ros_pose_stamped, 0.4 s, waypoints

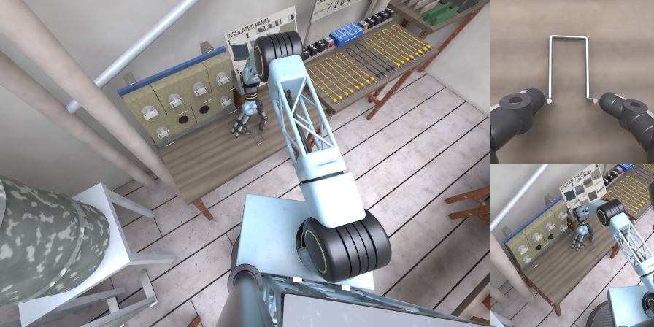R 670 249 34, -46 -19 -87, -54 84 10, 55, tips 0 -40 176, 30 124 157, 0 38 178, -30 124 157. Base. Camera 0 212 1015, 41 6 -91, 14 -99 0
pose: {position: {x: 0.6699, y: 0.2494, z: 0.0337}, orientation: {x: 0.285, y: -0.923, z: 0.025, w: 0.257}}
gripper: {position: 0.0548}
thumb: {thumb_x: 0.0000, thumb_y: -0.0400, thumb_z: 0.1761}
index: {index_x: 0.0303, index_y: 0.1244, index_z: 0.1572}
middle: {middle_x: 0.0000, middle_y: 0.0380, middle_z: 0.1783}
ring: {ring_x: -0.0303, ring_y: 0.1244, ring_z: 0.1572}
base: {forward: 0.0000, left: 0.0000, turn_left: 0.000}

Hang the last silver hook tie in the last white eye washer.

pose: {position: {x: 0.6698, y: 0.2497, z: 0.0336}, orientation: {x: 0.285, y: -0.924, z: 0.025, w: 0.256}}
gripper: {position: 0.0311}
thumb: {thumb_x: 0.0000, thumb_y: -0.0333, thumb_z: 0.1761}
index: {index_x: 0.0303, index_y: 0.1244, index_z: 0.1573}
middle: {middle_x: 0.0000, middle_y: 0.0306, middle_z: 0.1779}
ring: {ring_x: -0.0303, ring_y: 0.1235, ring_z: 0.1578}
base: {forward: 0.0001, left: 0.0001, turn_left: 0.000}
